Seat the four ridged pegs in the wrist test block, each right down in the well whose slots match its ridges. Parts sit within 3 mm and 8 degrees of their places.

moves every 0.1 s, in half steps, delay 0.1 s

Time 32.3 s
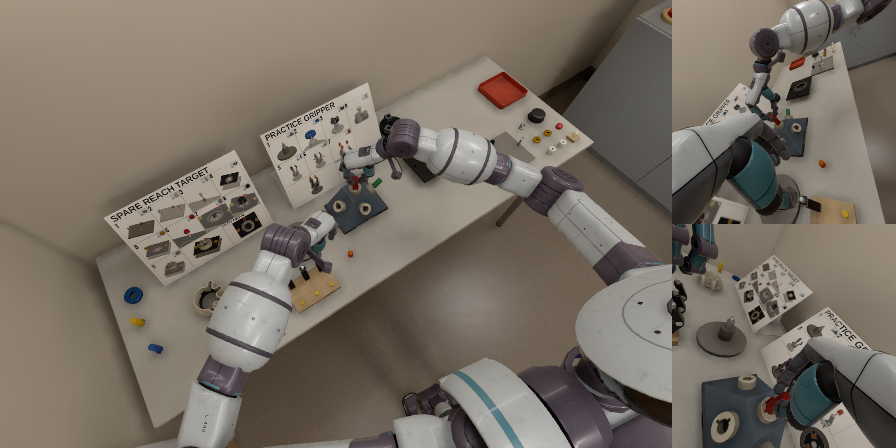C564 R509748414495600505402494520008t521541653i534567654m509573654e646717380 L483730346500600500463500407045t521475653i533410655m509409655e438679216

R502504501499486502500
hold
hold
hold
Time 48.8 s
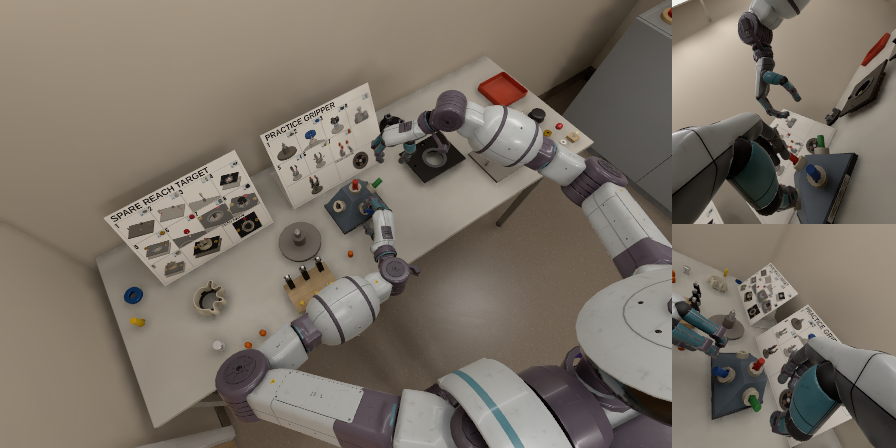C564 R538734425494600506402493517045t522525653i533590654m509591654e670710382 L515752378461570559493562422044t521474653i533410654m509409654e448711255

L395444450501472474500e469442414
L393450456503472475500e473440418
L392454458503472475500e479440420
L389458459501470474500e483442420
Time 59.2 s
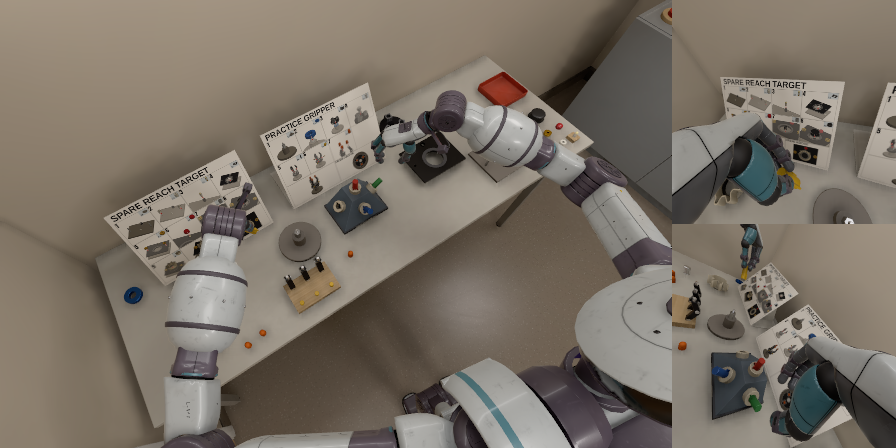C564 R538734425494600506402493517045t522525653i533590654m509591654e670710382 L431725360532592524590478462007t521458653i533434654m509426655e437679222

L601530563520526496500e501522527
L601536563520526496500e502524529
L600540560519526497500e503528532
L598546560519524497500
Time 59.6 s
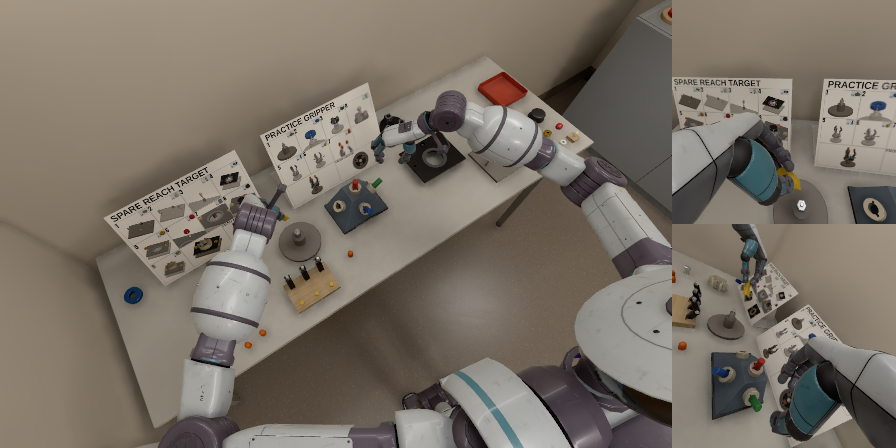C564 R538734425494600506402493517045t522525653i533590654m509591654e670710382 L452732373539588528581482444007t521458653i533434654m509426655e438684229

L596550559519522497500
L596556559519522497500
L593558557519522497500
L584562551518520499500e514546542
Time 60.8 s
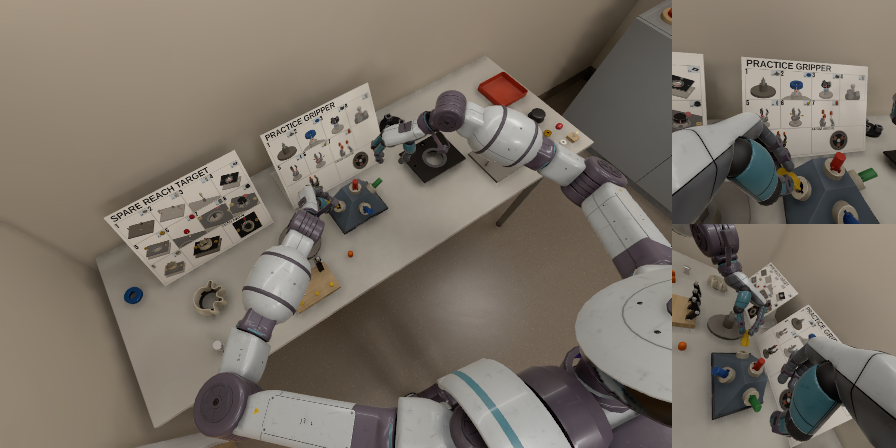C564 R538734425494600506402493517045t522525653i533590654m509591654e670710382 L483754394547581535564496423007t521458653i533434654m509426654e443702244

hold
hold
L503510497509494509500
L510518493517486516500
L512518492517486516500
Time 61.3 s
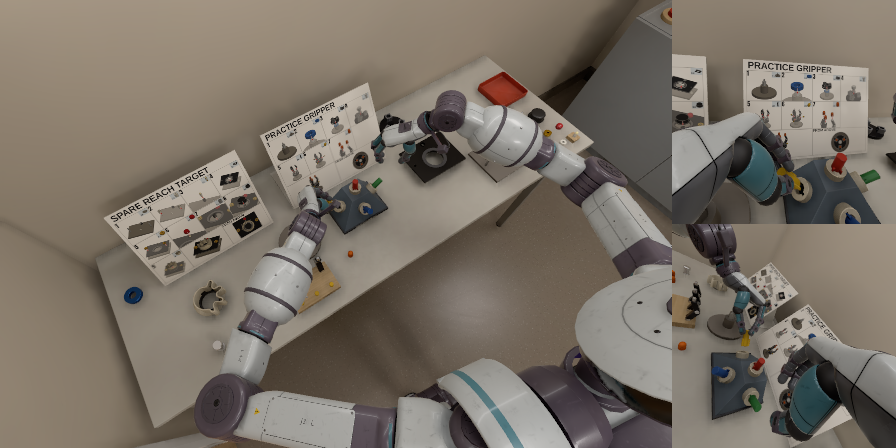C564 R538734425494600506402493517045t522525653i533590654m509591654e670710382 L483755394543582538566501424007t521458653i533434654m509426654e443703244

L508508497511492509500
L505508502505496504500
L506512507
L505516509e502504510
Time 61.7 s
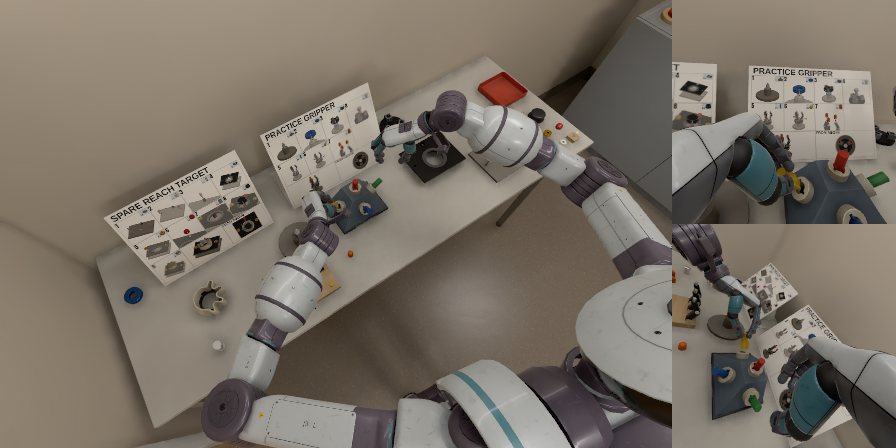C564 R538734425494600506402493517045t522525653i533590654m509591654e670710382 L485757393536581546569510429007t521458653i533434654m509426654e445708241

L503514508502502501500
L505510504506508505500
L507508499510514507500
hold
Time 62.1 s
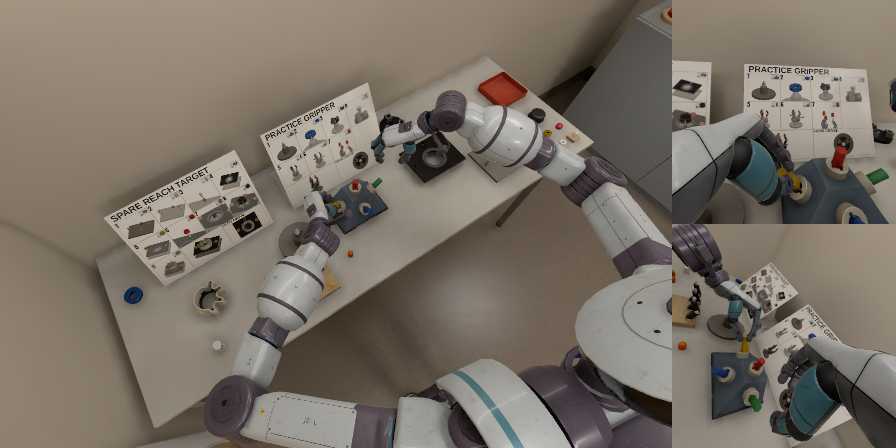C564 R538734425494600506402493517045t522525653i533590654m509591654e670710382 L485760395535581547567513427007t521458653i533434654m509426654e445709243

L503504499504506502500t499480493i499505498m498515493
L501504503
hold
hold
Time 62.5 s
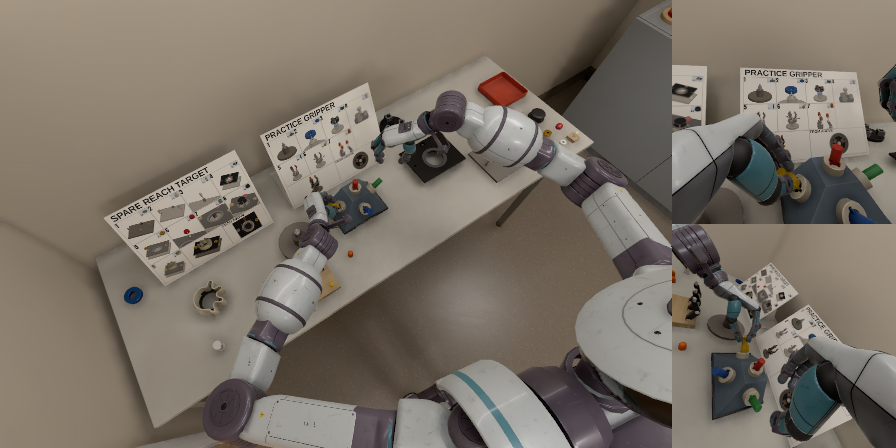C564 R538734425494600506402493517045t522525653i533590654m509591654e670710382 L486760395536580548563516424007t521457653i533434654m508427654e445709241

L490488493496494498500
L479472488493492497500
L475464487495494496500
L480470486
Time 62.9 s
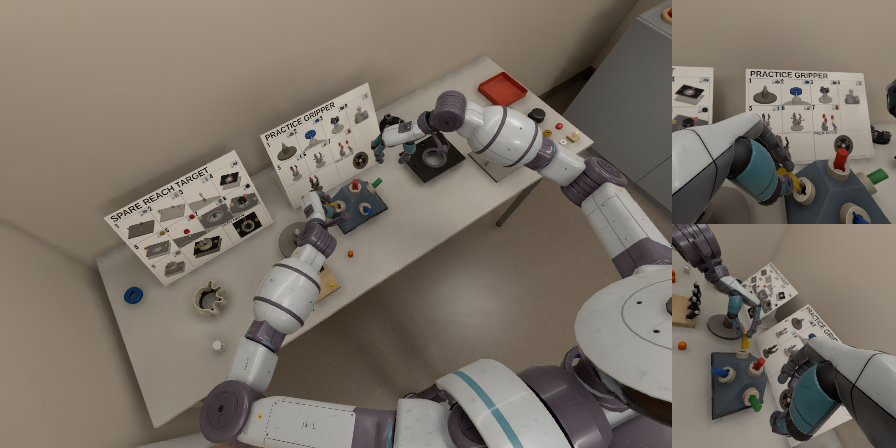C564 R538734425494600505402493517045t522525653i533590654m509591654e670710382 L483756393536581547566513426007t521457653i533434654m508427654e444708240

L487484490
hold
hold
hold
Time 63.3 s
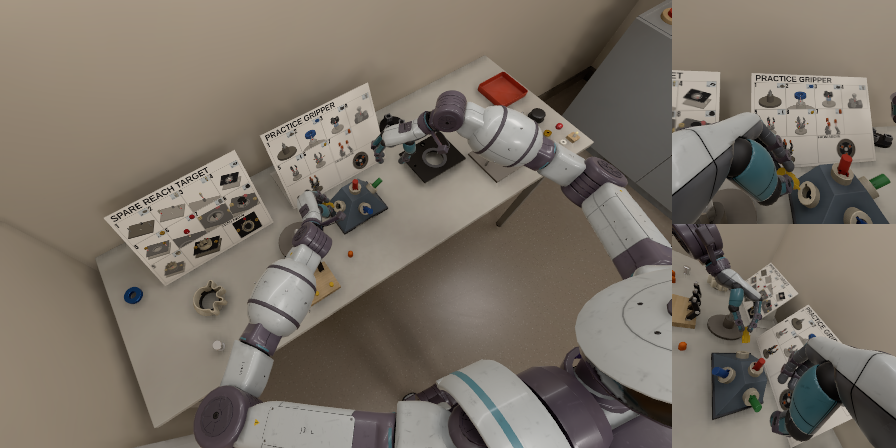C564 R538734425494600506402493517045t522525653i533590654m509591654e670710382 L481753392536581547567513426007t521457653i533434654m508427654e443704238

hold
L500500500
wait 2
L505508502501518494500
L511514505500532489500
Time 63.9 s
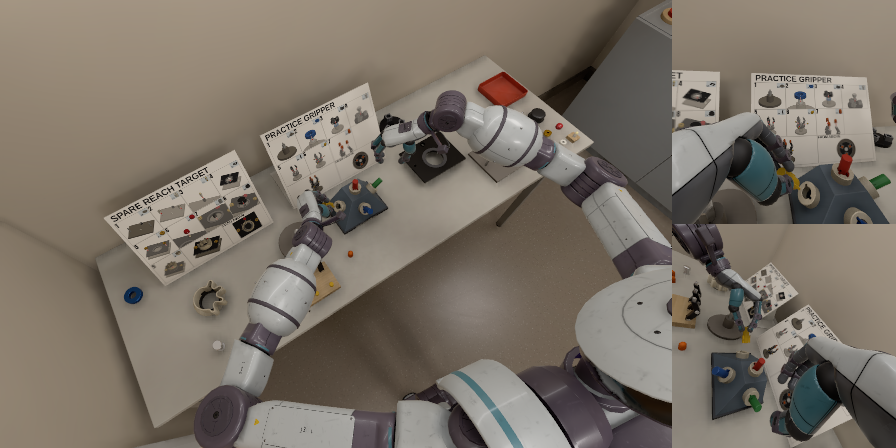C564 R538734425494600506402493517045t522525653i533590654m509591654e670710382 L481754392537581546566512426007t521457653i533434654m508427654e443704238

L511518509502530490500
L513520510503518493500
L512520508502510496500
L507512508501504498500t498480493
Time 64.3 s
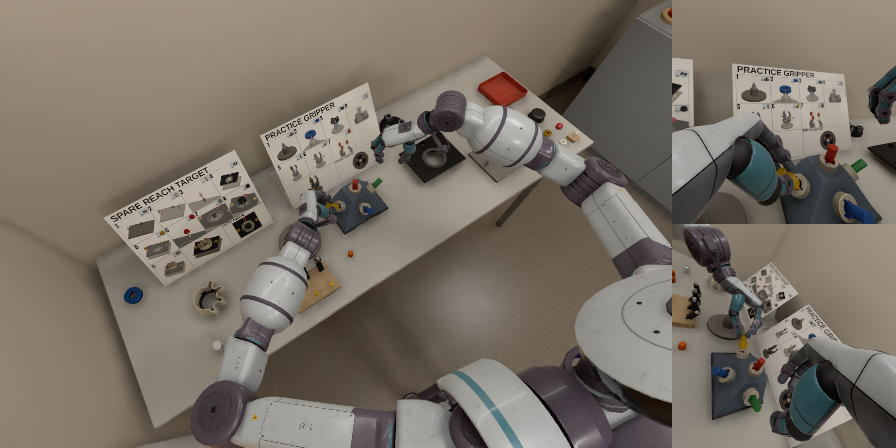C564 R538734425494600506402493517045t522525653i533590654m509591654e670710382 L485758393550577539552510415007t521457653i533434654m508427654e442702240

L503510508
L504512506
L505510504
L505506502498498499500
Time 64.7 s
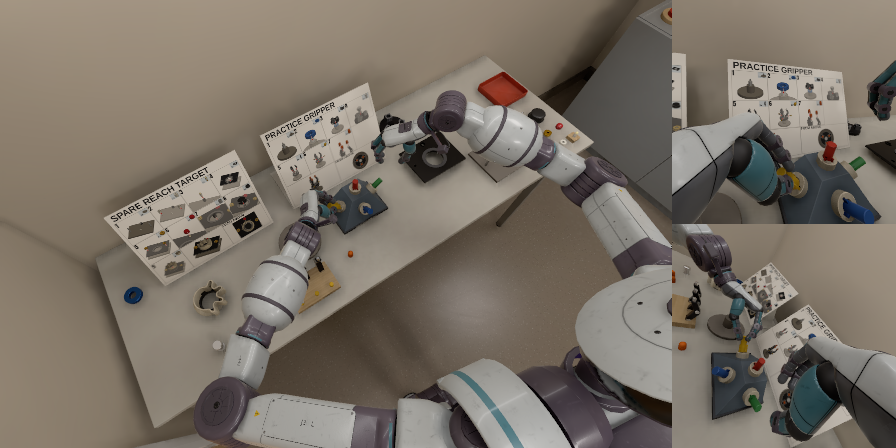C564 R538734425494600506402493517045t522525653i533590654m509591654e670710382 L485760395550577539552510415006t520457652i533434654m507426654e443703242

L505506502494490495500
L505506502488482492500e504508511
L505506504484478491500
L506506505483478490500
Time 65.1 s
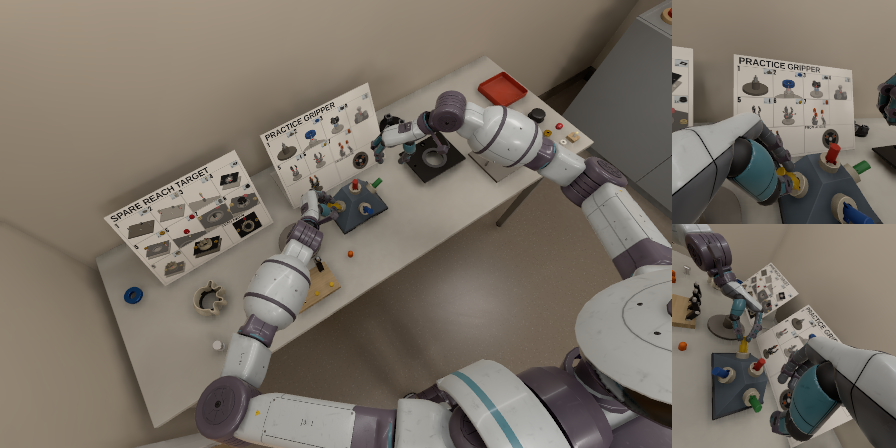C564 R538734425494600506402493517045t522525653i533590654m509591654e670710382 L485760395550577539559504419006t520457652i533434654m507426654e443704242

L507506503488484492500i500504499m500516492
hold
hold
hold
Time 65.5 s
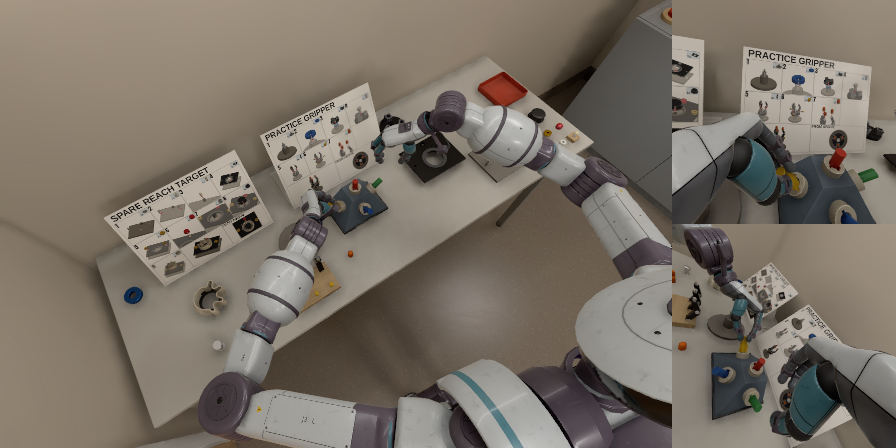C564 R538734425494600506402493517045t522525653i533590654m509591654e670710382 L485760395549578539566496425005t519456652i534436654m508425654e444705244

L494492493508512506500t500482494i499501499m500518492
L484476486516524509500
L477468483514520508500
L478470486
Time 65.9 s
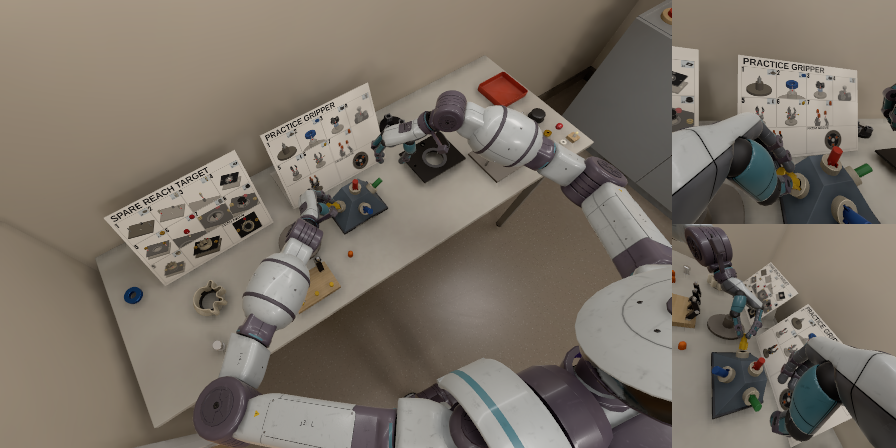C564 R538734425494600506402493517045t522525653i533590654m509591654e670710382 L483756393550578539557505418006t520457652i533435653m509425655e442701240

L487482490
hold
hold
hold
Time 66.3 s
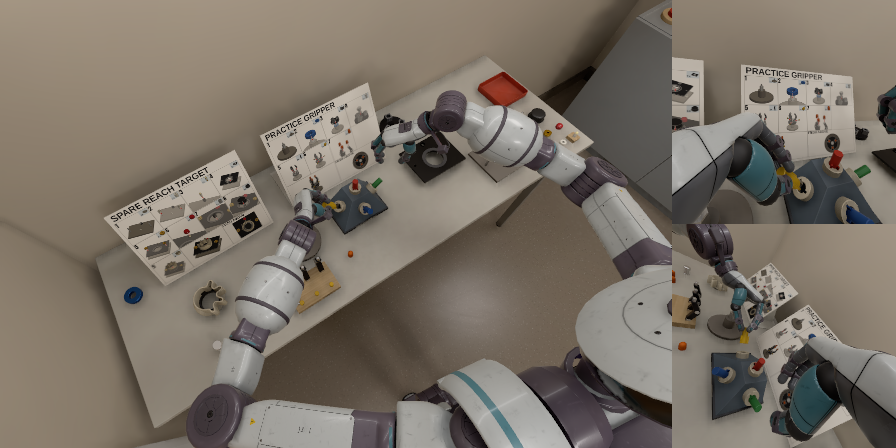C564 R538734425494600506402493517045t522525653i533590654m509591654e670710382 L481754392550577539557505418006t520457652i533435653m509425655e441699239

hold
L500500500
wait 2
L508506501496492500500
L516510503493484501500t501482494m499518491
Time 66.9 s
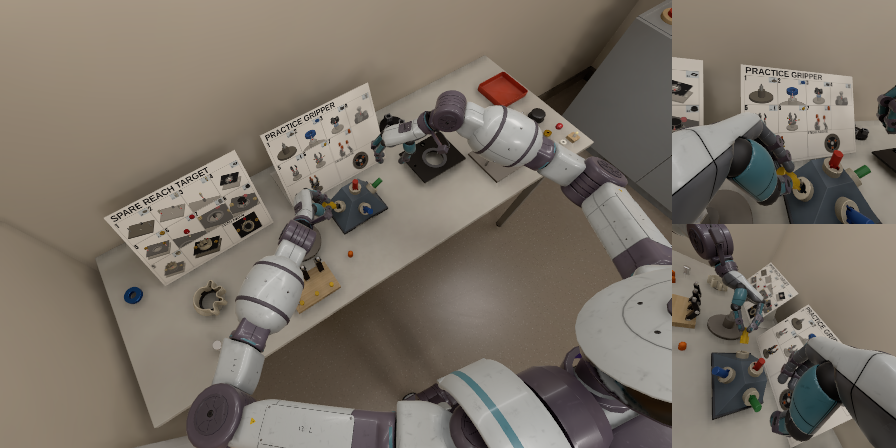C564 R538734425494600506402493517045t522525653i533590654m509591654e670710382 L481754392549578539558504419006t520457652i533435653m509425655e442700239

L521516507493484501500
L516518509497488503500
L512516508
L508516506
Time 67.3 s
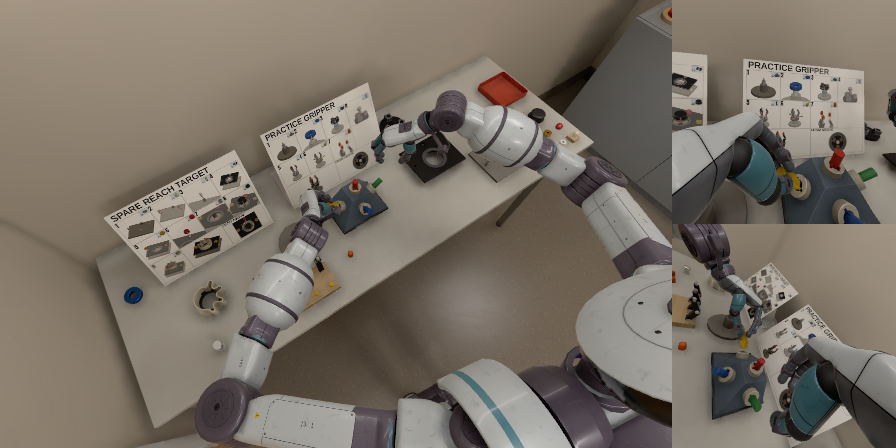C564 R538734425494600506402493517045t522525653i533590654m509591654e670710382 L484757393545579541565503424006t520457652i533435653m509425654e443704241

L504512506
L503512508
L504510506e500498509
L505506502500502500500e499496506
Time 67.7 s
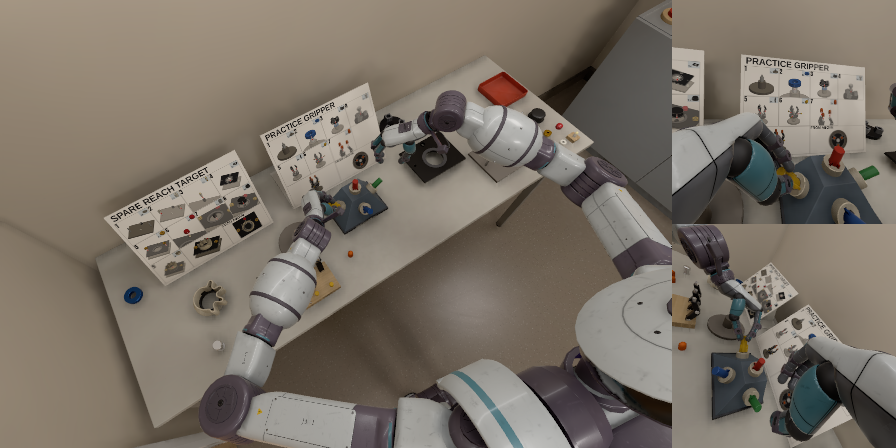C564 R538734425494600506402493517045t522525653i533590654m509591654e670710382 L486760395545580541565503424006t520457652i533435653m509425654e444706244

L504502500505508502500
L503504497512518508500
L502504496517522510500
L501502498517522510500
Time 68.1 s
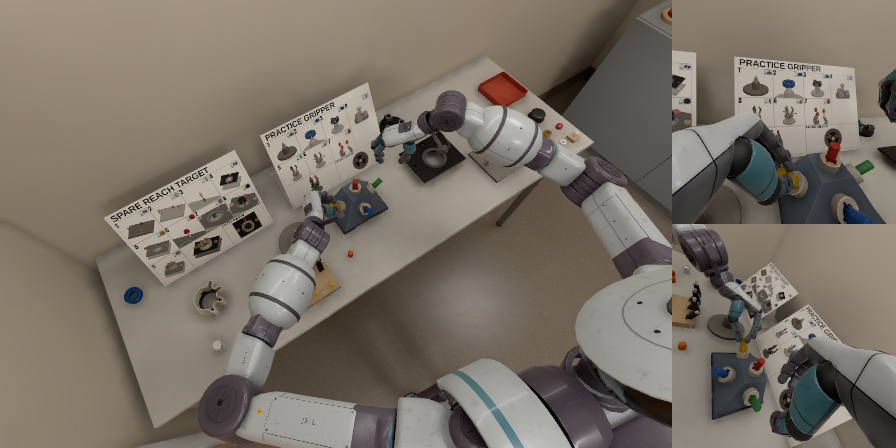C564 R538734425494600506402493517045t522525653i533590654m509591654e670710382 L486760395545579541558509419006t521457652i533435653m509426654e444705243

L501502498510516507500
L500500500
hold
hold
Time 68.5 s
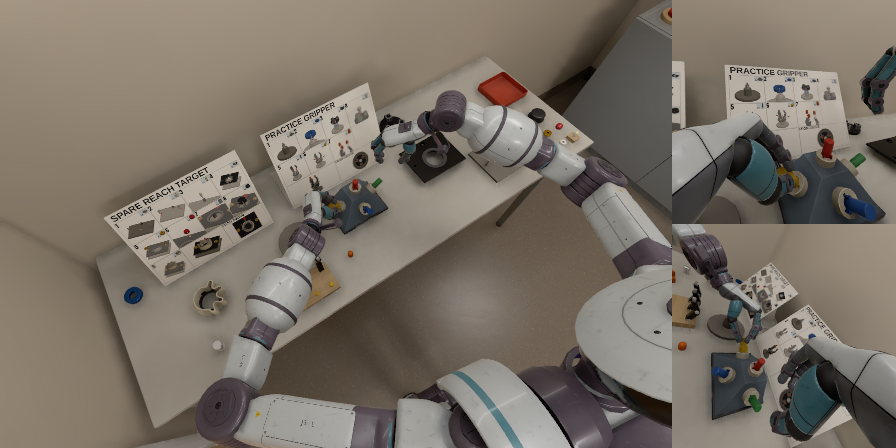C564 R538734425494600506402493517045t522525653i533590654m509591654e670710382 L486761395545579542550516415006t522457652i534434654m509426654e443704241

hold
L505506504492488494500
L509510509485478489500
L511514509487480490500
L510512507t497481493
